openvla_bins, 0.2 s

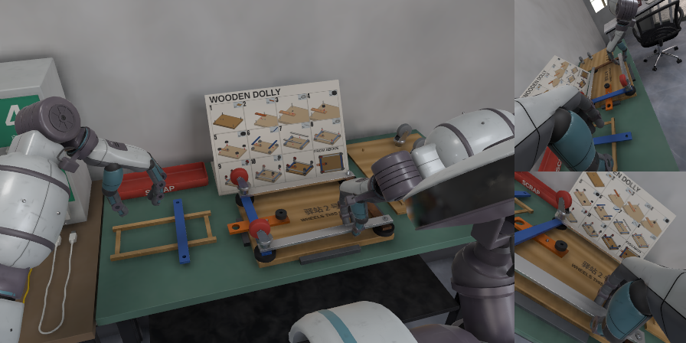R 240 132 1042, 5 82 57, -25 -55 80, 19, tips 22 38 153, 29 77 154, 6 78 154. L -258 67 899, 3 82 57, -83 34 -45, 50, tips 21 -23 153, 30 -93 155, 6 -93 154. Base. Camera 771, -3 -82 -57

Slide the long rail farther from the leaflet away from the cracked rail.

128 126 127 128 129 127 9 128 128 128 128 128 128 128 128 128 128 128 128 128 128 128 107 128 128 128 128 128 128 128 128 128 128 128 128
